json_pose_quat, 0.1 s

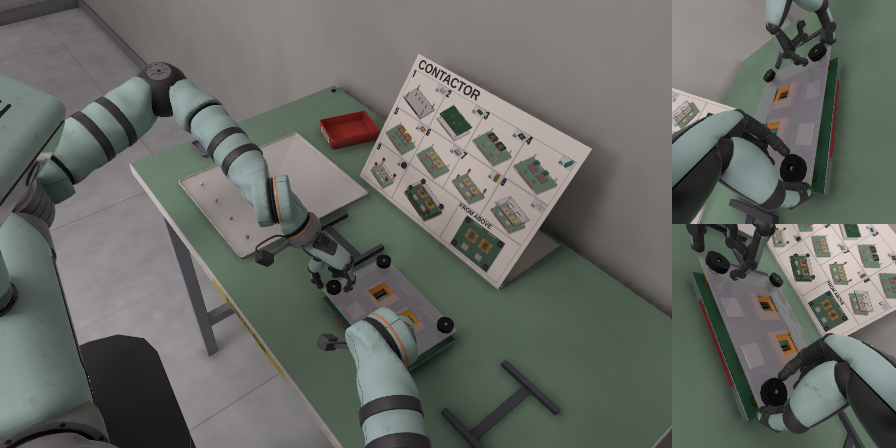R 512 -155 918, 0 0 -100, 86 51 0, 21, tips 13 16 104, 13 63 105, 5 36 62. L 503 14 919, 0 0 -100, -75 66 0, 22, tips 13 -15 104, 13 -63 105, 6 -36 62. Base. Camera 211 -488 1647, 36 61 -70, 86 -51 0
{"right": {"position": [0.512, -0.155, 0.918], "rotation": [0.002, -0.497, -0.868, -0.001], "gripper": 0.021, "thumb": [0.013, 0.016, 0.104], "index": [0.013, 0.063, 0.105], "middle": [0.005, 0.036, 0.062]}, "left": {"position": [0.503, 0.014, 0.919], "rotation": [0.002, -0.414, 0.910, 0.000], "gripper": 0.022, "thumb": [0.013, -0.015, 0.104], "index": [0.013, -0.063, 0.105], "middle": [0.006, -0.036, 0.062]}, "base": [0.000, 0.000, 0.000]}

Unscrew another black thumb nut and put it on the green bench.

{"right": {"middle": [0.005, 0.037, 0.062]}, "left": {"rotation": [0.001, -0.390, 0.921, 0.001], "thumb": [0.013, -0.016, 0.104], "middle": [0.006, -0.036, 0.061]}}
